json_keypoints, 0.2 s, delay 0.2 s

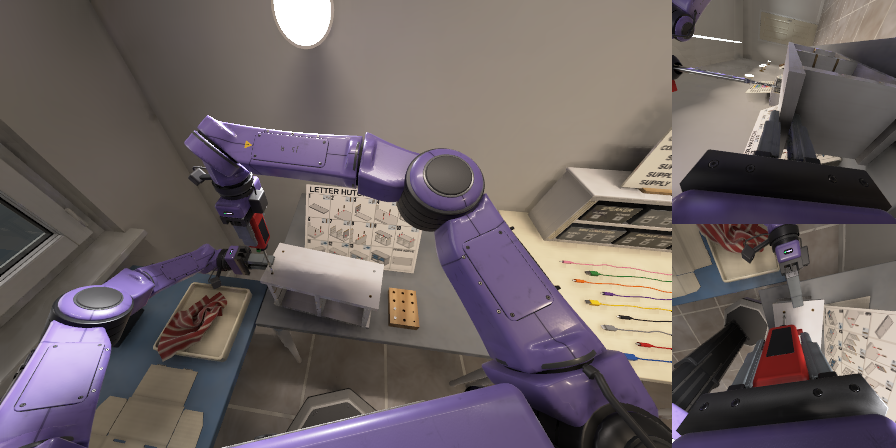R 486 112 364, 0 0 -100, 95 -31 0, 46. L 531 119 164, -24 -97 0, 0 0 -100, 16. Base. Head -10 48. Camera 127 -13 758, 66 -12 -74, -17 -98 0
{"right": {"points": [485.8, 112.5, 484.1, 454.3, 122.6, 364.1, 517.1, 102.1, 364.1]}, "left": {"points": [559.4, 235.8, 163.8, 530.8, 119.3, 146.2, 530.8, 119.3, 181.8]}, "base": [0.0, 0.0, 0.000], "head": [-0.176, 0.839]}

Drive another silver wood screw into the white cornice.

{"right": {"points": [487.3, 114.3, 483.2, 461.0, 123.2, 363.1, 514.2, 105.8, 363.3]}, "left": {"points": [559.3, 235.7, 161.8, 530.4, 119.1, 152.1, 530.5, 119.2, 172.1]}}
